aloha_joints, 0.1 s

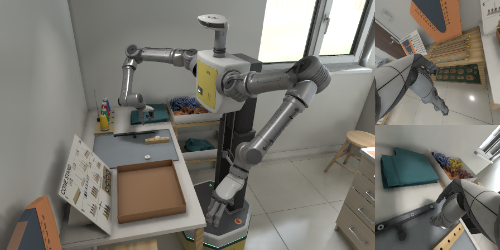R joints 76 62 -109 109 -84 84 32, 375 -322 109, 4 -7 -100, -89 -46 0, 26, tips 14 21 134, 16 80 135, 7 47 80, -11 44 72. L joints 35 121 -77 111 -113 15 -124, 378 618 213, 0 0 -100, -92 -40 0, 104, tips 9 10 133, 25 -112 135, 6 -113 135, -11 -113 131. Torso joints 771. Base. Camera 784 1188 948, -37 -79 -49, -91 42 2
[0.612, 2.120, -1.351, 1.939, -1.976, 0.260, -2.164, 1.00, 0.009, 0.010, 0.133, 0.025, -0.112, 0.135, 0.006, -0.113, 0.135, -0.011, -0.113, 0.131, 1.324, 1.084, -1.903, 1.897, -1.467, 1.459, 0.560, 0.25, 0.014, 0.021, 0.134, 0.016, 0.080, 0.135, 0.007, 0.047, 0.080, -0.011, 0.044, 0.072, 0.771, 0.000, 0.000, 0.000]

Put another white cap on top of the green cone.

[0.611, 2.120, -1.350, 1.939, -1.973, 0.259, -2.166, 1.00, 0.009, 0.010, 0.133, 0.025, -0.112, 0.135, 0.006, -0.113, 0.135, -0.011, -0.113, 0.131, 1.289, 1.058, -1.884, 1.907, -1.399, 1.401, 0.714, 0.25, 0.014, 0.020, 0.134, 0.016, 0.080, 0.135, 0.007, 0.047, 0.080, -0.011, 0.044, 0.071, 0.771, 0.000, 0.000, 0.000]
